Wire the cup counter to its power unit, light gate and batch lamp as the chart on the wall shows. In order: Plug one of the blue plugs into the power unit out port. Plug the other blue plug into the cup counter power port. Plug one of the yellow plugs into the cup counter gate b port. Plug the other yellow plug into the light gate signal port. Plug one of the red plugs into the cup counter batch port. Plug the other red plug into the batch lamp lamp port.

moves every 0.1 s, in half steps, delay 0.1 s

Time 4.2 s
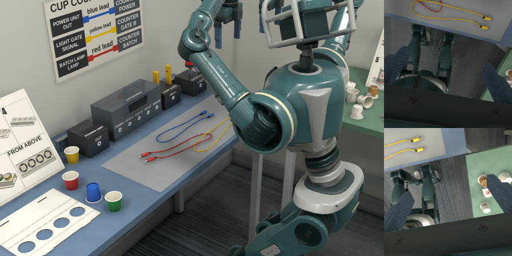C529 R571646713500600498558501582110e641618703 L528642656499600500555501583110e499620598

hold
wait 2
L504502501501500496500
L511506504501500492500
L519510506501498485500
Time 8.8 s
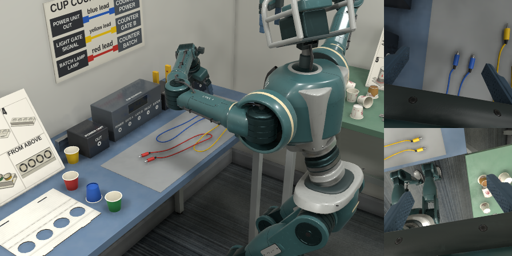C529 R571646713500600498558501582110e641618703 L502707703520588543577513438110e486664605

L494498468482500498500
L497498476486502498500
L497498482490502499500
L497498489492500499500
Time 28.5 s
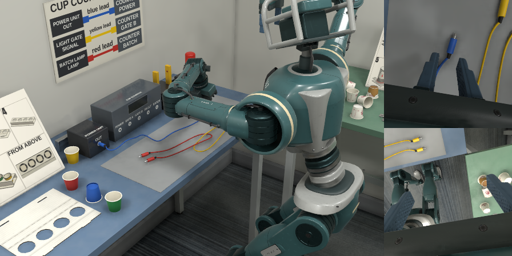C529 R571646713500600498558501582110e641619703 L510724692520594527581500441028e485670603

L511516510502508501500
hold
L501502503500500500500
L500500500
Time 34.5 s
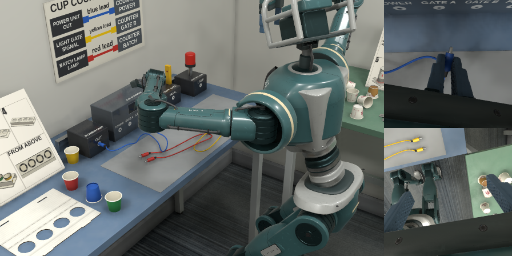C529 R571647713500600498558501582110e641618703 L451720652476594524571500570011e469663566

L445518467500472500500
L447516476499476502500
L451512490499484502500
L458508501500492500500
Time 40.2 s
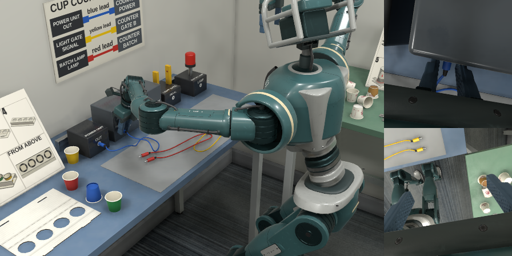C529 R571646713500600498558501582110e641618703 L431724648471594518554500584028e469665568

hold
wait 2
L501488498
L504476495
L508460494
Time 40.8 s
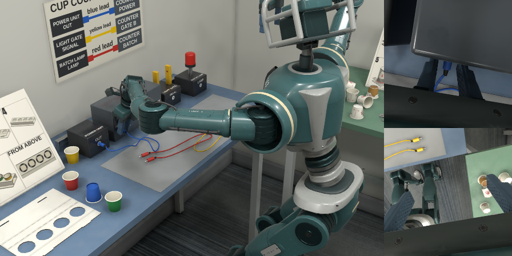C529 R571646713500600498558501582110e641618703 L431723648471594518554500584028e469665568

L513452492500502500500
L523454493500510500500
L540464500498518499500
L555472512500524500500e500482494
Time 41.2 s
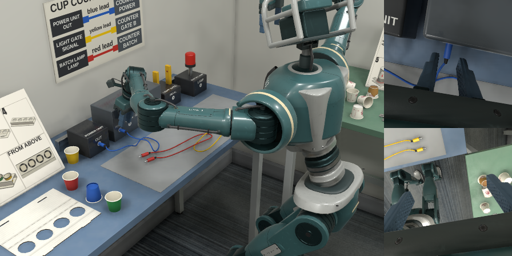C529 R571646713500600498558501582110e641618703 L434714647472594519557500582028e469661565

L567478522500530500500
L577482529500532500500
L587486537498532499500
L588492539498530499500
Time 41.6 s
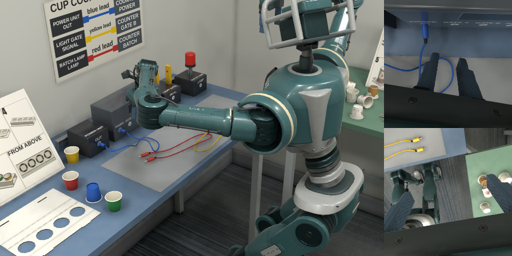C529 R571646713500600498558501582110e641619703 L448708651476594525573500569028e469658564

L588494539501532498500e504492527
L581498535501532498500
L577502534500530500500
L575504535500530500500
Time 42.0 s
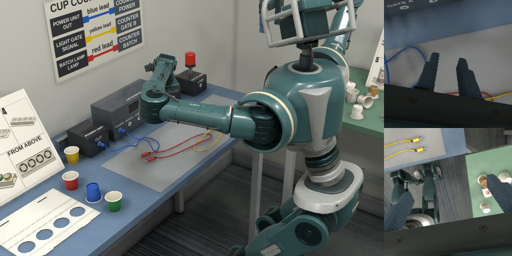C529 R571646713500600498558501582110e641618703 L467707659483594529587500549028e470657570

L575504535501530498500
L573506534500532500500
L573506534500532500500e512500540
L575506535500530500500
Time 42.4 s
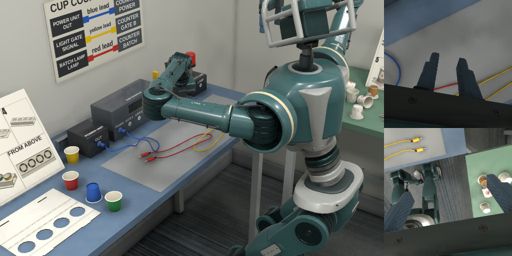C529 R571646713500600498558501582110e641618703 L483708667490594532596500528028e472658577

L575508533500530500500
L574512533501530498500
L572512536501530498500
L572512536500530500500e524504548
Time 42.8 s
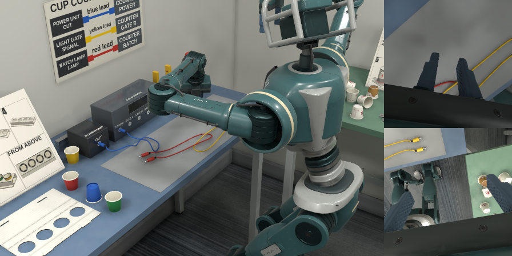C529 R571646713500600498558501582110e641618703 L499710675498594534600500505028e475659587

L572514536500530500500
L569514540500530500500
L568518541500528500500
L565524540500528500500
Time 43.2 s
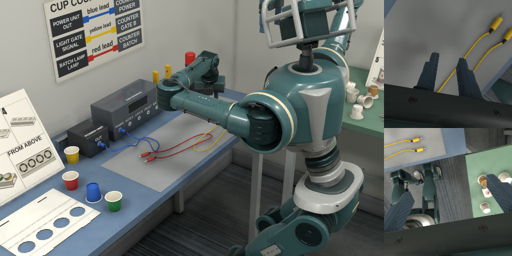C529 R571646713500600498558501582110e641618703 L515713683506594533598500482028e481661598

L560530536500526500500
L559536538502526501500
L558540540503526499500e541520543
L550536533500522500500
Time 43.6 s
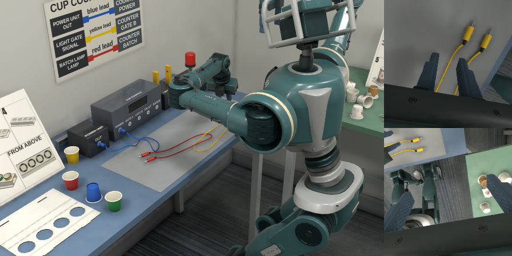C529 R571646713500600498558501582110e641618703 L529719692512594531593500462028e490666609

L537528527500516500500
L524518516500510500500
L514512509500506500500
L507506504
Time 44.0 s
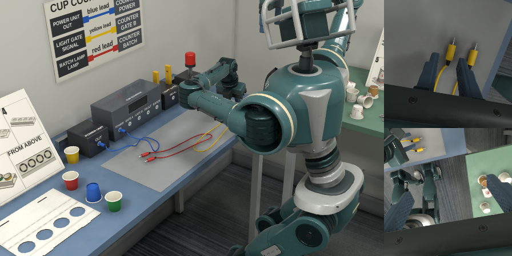C529 R571646713500600498558501582110e641619703 L537726698517594529587500451028e497669615

hold
hold
L500502500
L500506500
L501510503
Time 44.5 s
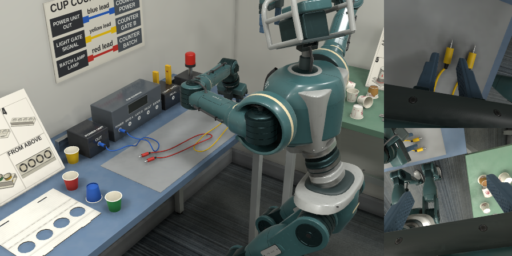C529 R571646713500600498558501582110e641619703 L538727699517594529586500449028e498670616

L503512503
L503516503502502501500
L503518503
L503516503
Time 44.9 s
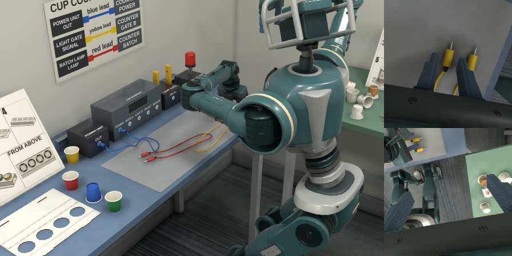C529 R571646713500600498558501582110e641619703 L539730699517594529586500449028e499672616

L501512503
L500508500
L500504500
L500502500
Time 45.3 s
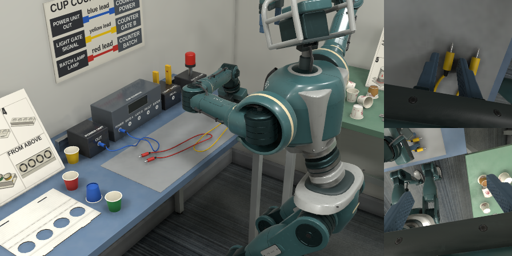C529 R571646713500600498558501582110e641619703 L539732700517594529586501449028e499673616

hold
hold
L500500500498500499472
hold
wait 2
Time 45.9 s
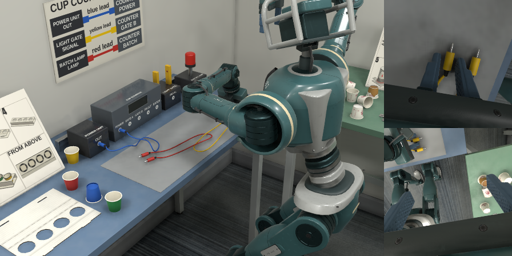C529 R571646713500600498558501582110e641619703 L539732700517594529586500449018e499673617

hold
hold
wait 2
L500492500
L500482500
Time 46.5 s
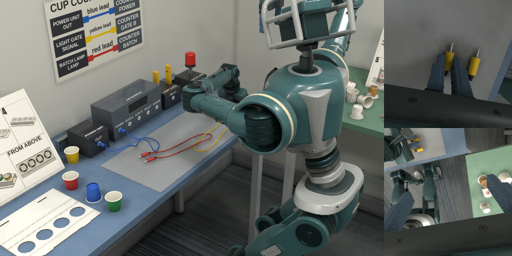C529 R571646713500600498558501582110e641619703 L539732700517594529586500449011e499673617

L500472500
L497466501500496500500
L487464502502486501500
L475468500500476500500
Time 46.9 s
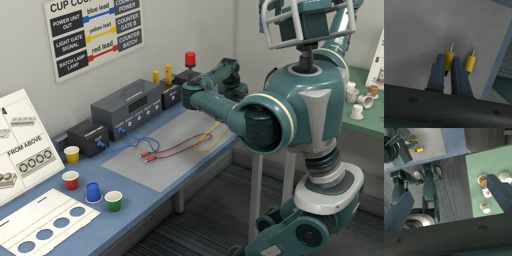C529 R571646713500600498558501582110e641619703 L539726700516594529587500451011e499671617

L463474498500472500500
L450478498500472500500e480478485
L442482498500470500500
L436486496500470500500
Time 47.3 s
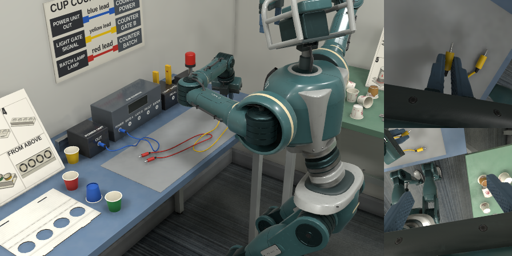C529 R571646713500600498558501582110e641619703 L531721699511594532595500467011e496666614

L435492493500472500500
L435494491500472500500
L440496489500470500500
L447498489500470500500
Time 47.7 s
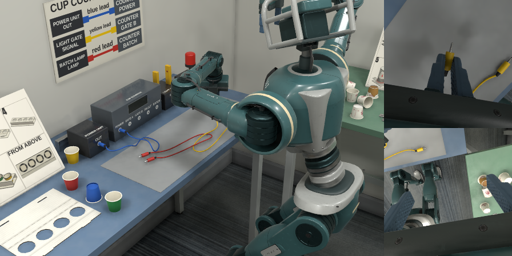C529 R571646713500600498558501582110e641619703 L516719698503594534600500492011e491664610

L447500487500472500500
L446500484500472500500e482492479
L445502482500470500500
L445504482500470500500
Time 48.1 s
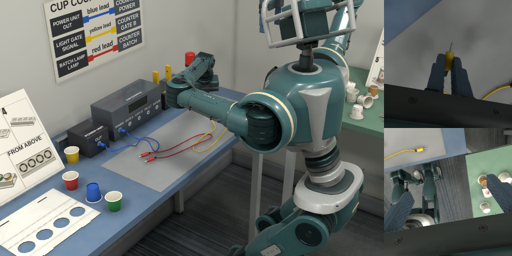C529 R571646713500600498558501582110e641618703 L504718694495594534599500514011e487663605

L447506481499472502500
L448502479499472502500
L449500477500472500500
L447500474500470500500e485490476
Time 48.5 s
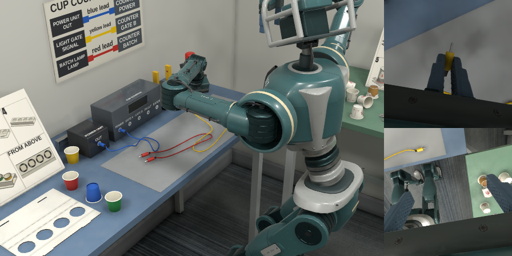C529 R571646713500600498558501582110e641618703 L492719689487594532593500536011e483663601

L447502474500472500500
L446502472500472500500
L444502467500472500500
L443506462500472500500
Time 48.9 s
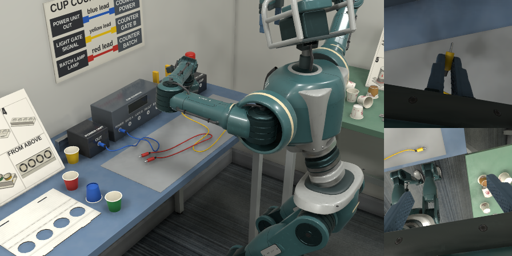C529 R571646713500600498558501582110e641619703 L481719683481594528583500555011e480662596

L442508458500472500500
L442508453500474500500e482496467
L441508455500474500500
L443508462500474500500
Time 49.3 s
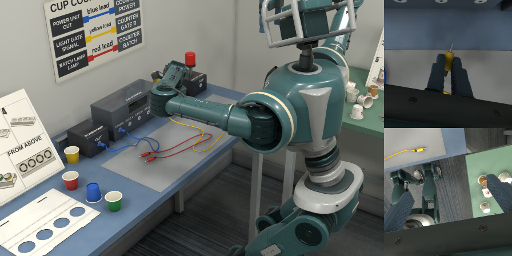C529 R571646713500600498558501582110e641618703 L468721674476594524570500571011e476662588

L446512472498476499500
L445510482500478500500
L452506493500484500500
L460504501499490502500
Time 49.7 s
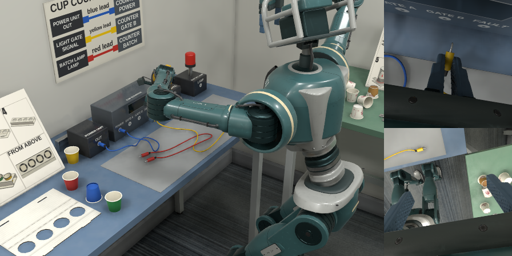C529 R571646713500600498558501582110e641618703 L456723668472594519556500583011e474663584

L471504505
L482504505
hold
hold
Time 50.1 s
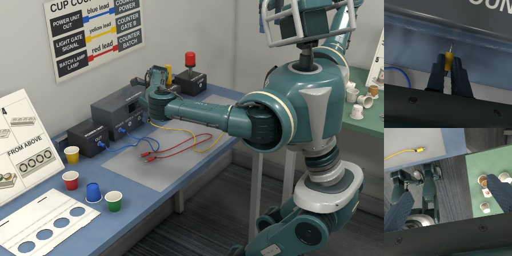C529 R571646713500600498558501582110e641618703 L451724669471594518554501584011e475664586

hold
L497500501
L497502501
L497502501
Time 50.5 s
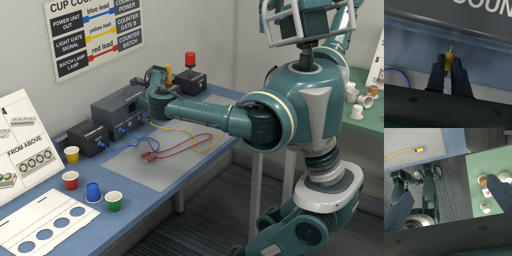C529 R571646713500600498558501582110e641618703 L450724669471594518554501584011e475664586

L497502501
L495500503
L494500504
L494500504
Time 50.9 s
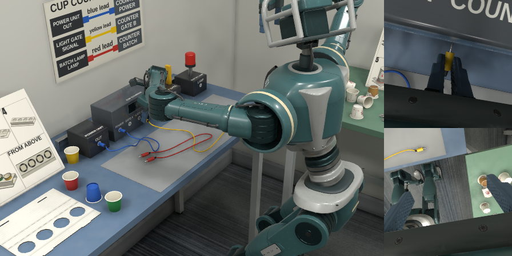C529 R571646713500600498558501582110e641618703 L449724670471594518554501584011e475665587

L495502503
L492502504
hold
hold
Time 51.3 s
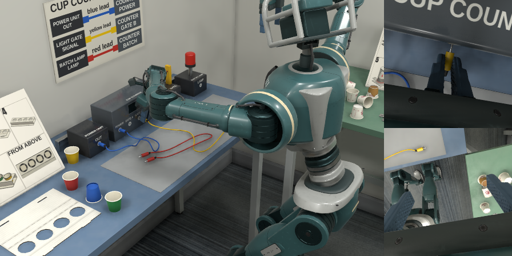C529 R571646713500600498558501582110e641618703 L449724670471594518554501584011e475665588

L497502503
L497502503501500498500
hold
hold
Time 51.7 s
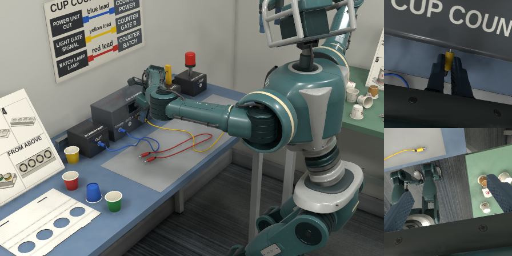C529 R571646713500600498558501582110e641618703 L448724670472594518554500584011e476665588

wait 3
L497502503
L494502504
L494502504
L494502504
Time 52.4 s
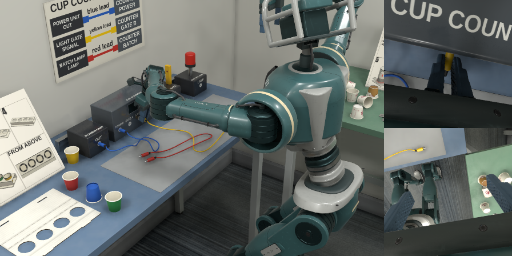C529 R571646713500600498558501582110e641618703 L448724671472594518554500584011e476665588

L492502506
L489504507
L489504507
L489504509
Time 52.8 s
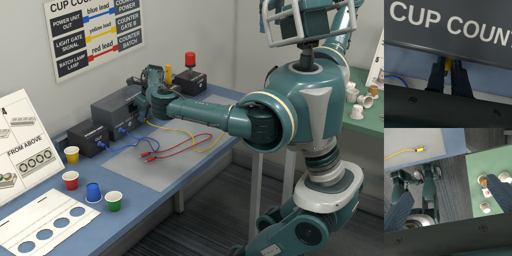C529 R571646713500600498558501582110e641618703 L447724671472594518554500584011e476665589

L489502507
L490502505
L490502505
hold
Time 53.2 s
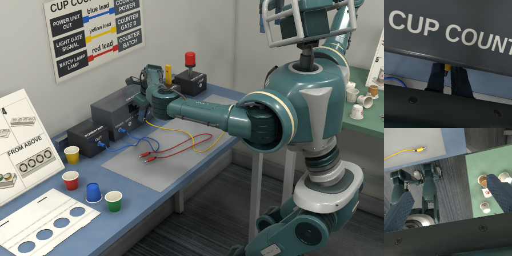C529 R571646713500600498558501582110e641618703 L447724671472594517554500584011e477665590

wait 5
L492502506
L494502504
L495502503
L497502501
hold
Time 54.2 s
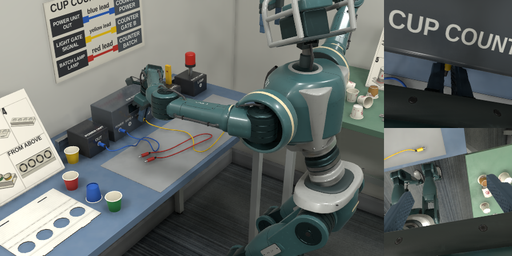C529 R571646713500600498558501582110e641618703 L447724671472594517554500584011e476665590

L500502500
hold
hold
hold
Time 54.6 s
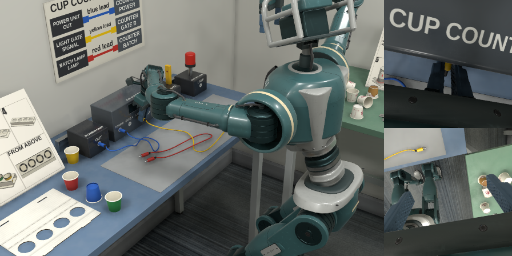C529 R571646713500600498558501582110e641618703 L447724671472594518554500584011e476665589

L500502500500500500517
hold
hold
hold
hold
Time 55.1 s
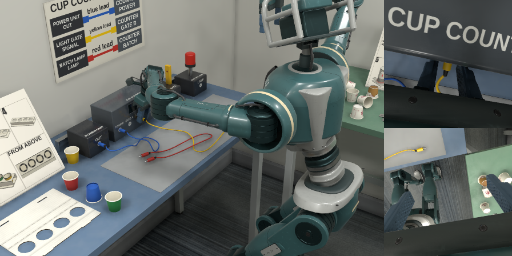C529 R571646713500600498558501582110e641618703 L447724671472594518554500584028e476665589

hold
L503490499
Re500502500 L505478497e497480495
L511462493
L514452488
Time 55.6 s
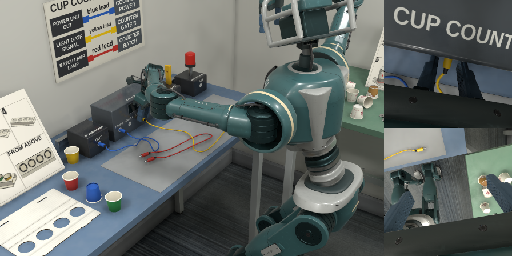C529 R571646713500600498558501582110e641618703 L447722671471594518554500584028e476664589

L517446480
L518444470501500503500
L516446452503500505500
L509450435
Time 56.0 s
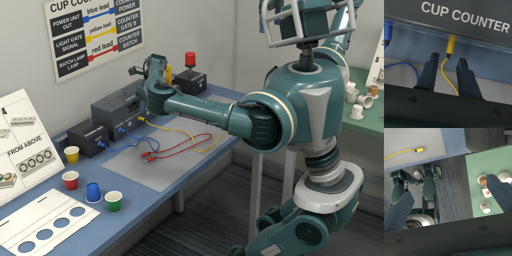C529 R571646713500600498558501582110e641618703 L451711667471594519554500584028e474657583

L502458418501500503500e483474417
L500462411503500503540
L496470410503500503540
L491480413501500503540
